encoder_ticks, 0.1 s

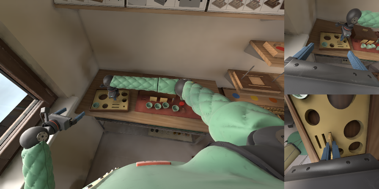R joints 54 17 -81 85 56 -85 -9, 731 81 82, 0 0 -100, 97 -24 0, 7. L joints -20 12 15 141 43 -67 -23, 532 297 286, 78 -37 -50, -43 -90 0, 110. Torso joints 914. Base. Head -13 52. Camera 134 -14 865, 59 -14 -79, -22 -97 0
2661,2241,1132,3018,2680,1083,1945,7,1819,2183,2216,3653,2535,1287,1782,110,914,0,0,2048,1901,2640

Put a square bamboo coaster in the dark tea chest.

2661,2242,1132,3017,2680,1084,1943,5,1819,2183,2216,3653,2534,1287,1782,110,914,0,0,2048,1902,2640
